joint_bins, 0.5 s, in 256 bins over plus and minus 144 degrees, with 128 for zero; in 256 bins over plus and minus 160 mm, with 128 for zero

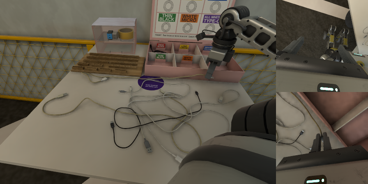R joints 120 108 -106 100 -97 104 -21, 263 -567 53, 0 0 -100, 23 -97 0, 9. L joints 19 147 14 91 152 -115 14, 234 330 412, 0 0 -100, 0 -100 0, 110. Torso joints 233. Base. Head -40 42. Camera 104 -54 363, 57 -48 -67, -64 -77 0

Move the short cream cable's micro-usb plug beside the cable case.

126 130 125 129 127 123 130 55 128 128 128 128 128 128 128 255 128 128 128 128 128 128
